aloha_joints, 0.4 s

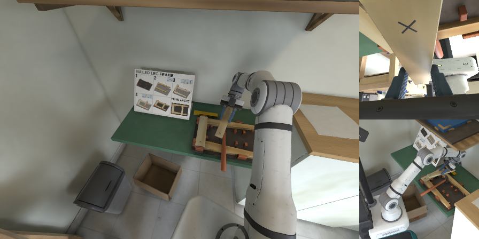R joints -18 49 69 13 106 15, 542 208 982, -71 -1 -71, 2 -100 -1, 37. Torso joints 477. Base. Head 29 47. Camera -6 189 1508, 60 33 -73, 49 -87 0
[-0.317, 0.859, 1.196, 0.222, 1.841, 0.267, 0.34, 0.477, 0.000, 0.000, 0.000, 0.507, 0.821]

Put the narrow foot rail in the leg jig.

[-0.252, 0.881, 1.159, -0.018, 1.883, -0.027, 0.24, 0.477, 0.000, 0.000, 0.000, 0.509, 0.821]
